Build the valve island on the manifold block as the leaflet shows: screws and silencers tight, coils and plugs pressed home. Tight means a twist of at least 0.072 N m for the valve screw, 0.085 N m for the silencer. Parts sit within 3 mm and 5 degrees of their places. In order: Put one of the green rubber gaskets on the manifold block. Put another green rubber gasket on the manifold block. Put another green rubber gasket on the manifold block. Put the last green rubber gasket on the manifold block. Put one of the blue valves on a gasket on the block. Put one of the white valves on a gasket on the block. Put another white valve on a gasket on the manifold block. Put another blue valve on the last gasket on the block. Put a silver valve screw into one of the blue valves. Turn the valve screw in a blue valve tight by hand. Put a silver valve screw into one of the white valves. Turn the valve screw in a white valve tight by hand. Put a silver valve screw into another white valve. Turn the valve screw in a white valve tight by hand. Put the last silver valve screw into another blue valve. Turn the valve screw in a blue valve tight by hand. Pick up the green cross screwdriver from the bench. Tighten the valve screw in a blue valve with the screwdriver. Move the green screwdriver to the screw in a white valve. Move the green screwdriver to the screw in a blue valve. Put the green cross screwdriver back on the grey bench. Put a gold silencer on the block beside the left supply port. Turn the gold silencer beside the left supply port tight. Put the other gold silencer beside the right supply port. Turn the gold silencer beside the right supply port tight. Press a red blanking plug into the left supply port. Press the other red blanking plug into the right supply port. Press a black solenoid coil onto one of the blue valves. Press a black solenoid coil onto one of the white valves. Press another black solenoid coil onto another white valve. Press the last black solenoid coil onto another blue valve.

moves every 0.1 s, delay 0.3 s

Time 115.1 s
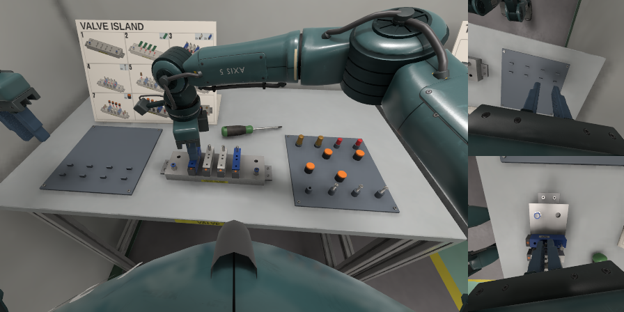C548 R477594336500600501493499600008e546525311 L399573327500600500400500507024e370532258 E500548

R500500500499555500500
R500500500500555500500
R500500500500554499500
R500500500499554499500
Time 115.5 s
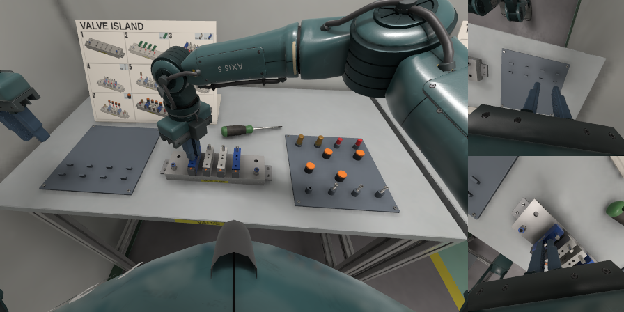C548 R477594336500600500568500573008e545522310 L399573326500600500400500507024e370532258 E500548

R500500500500555499500e494489496
R500500500500555499500
R500500500500555500500
R500500500500555500500
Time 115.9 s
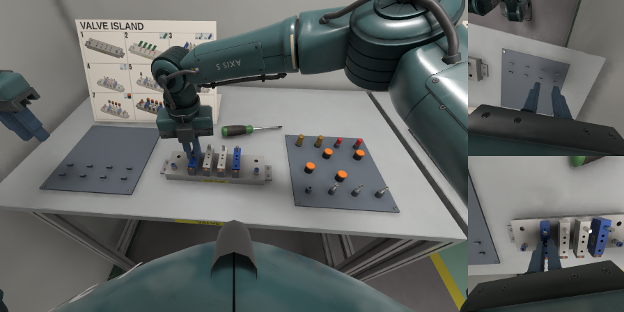C548 R477594336500600500600500500008e544519310 L399573326500600500400500507024e370532258 E500548

R500500500500555499500
R500500500499555499500
R500500500499554500500
R500500500500550500500
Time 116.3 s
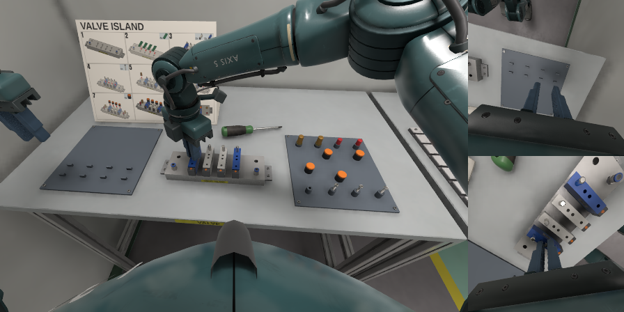C548 R477594335500600500567501426008e542514308 L399573327500600500400500507024e370532258 E500548

R500500500500532499500
hold
R500500500500502500500
hold
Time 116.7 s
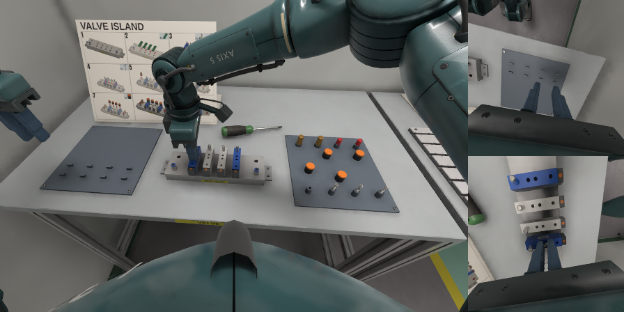C548 R477594336499600500493500400008e539510306 L399573326500600500400500507024e370532258 E500548

hold
R500500500500478500510
R500500500500456500507
R500500500500449501500
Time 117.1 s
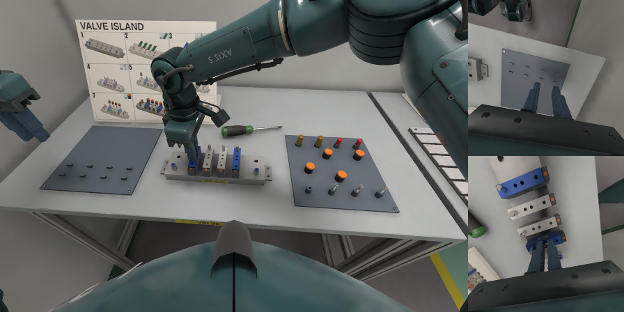C548 R477594336500600500483500402008e538510305 L399573326500600500400500507024e370532258 E500548

R500500500500449501500
R500500500500449500500
R500500500500449500500
R500500500500449500500e503506502
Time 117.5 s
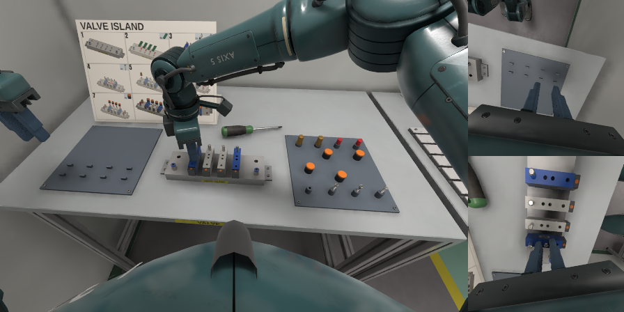C548 R477594336500600500534500406015e540513307 L399573326500600500400500507024e370532258 E500548

R500500500501449501500
R500500500501449501500
R500500500500449500500
R500500500500449500500
